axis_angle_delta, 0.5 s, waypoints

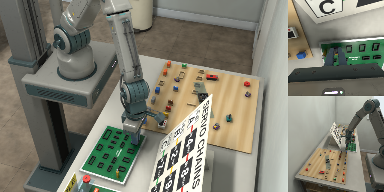R 396 -265 889, 0 -1 -100, -7 -100 1, 11. Base. Camera 652 -1046 1835, -21 71 -67, 96 28 0

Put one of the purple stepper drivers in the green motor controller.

position: 0.0 0.0 -1.2; rotation: -0.22 0.97 0.14 0.1; gripper: 0.0
base: 0.0 0.0 0.0
